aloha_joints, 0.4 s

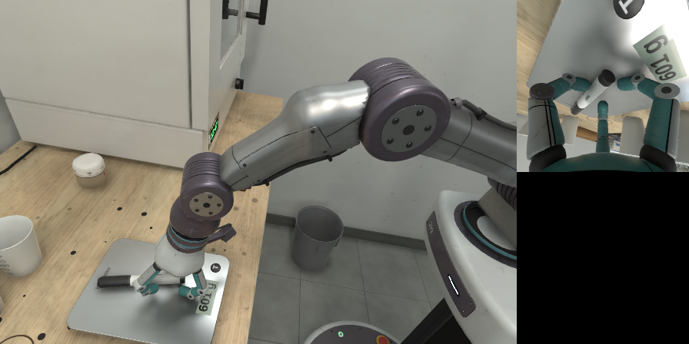R joints -13 64 66 35 -94, 583 118 25, 26 6 -96, -28 96 -2, 37, tips 0 -25 111, 23 13 112, -21 12 111. Torso joints 709. Camera 454 388 509, 3 -78 -63, -99 -13 12
[-0.221, 1.109, 1.153, 0.604, -1.634, 0.31, 0.000, -0.025, 0.111, 0.023, 0.013, 0.112, -0.021, 0.012, 0.111, 0.709]

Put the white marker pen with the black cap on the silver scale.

[-0.219, 1.100, 1.161, 0.603, -1.636, 0.35, 0.000, -0.025, 0.111, 0.029, 0.017, 0.114, -0.021, 0.013, 0.111, 0.709]
